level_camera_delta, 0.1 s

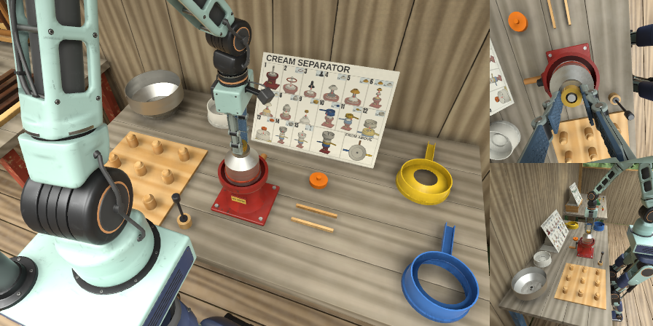R -50 580 612, 0 100 0, -31 0 -95, 33. Base. Camera 815, -5 73 68, 100 7 0

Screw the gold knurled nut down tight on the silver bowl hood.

R499500500500552500487 B500500500
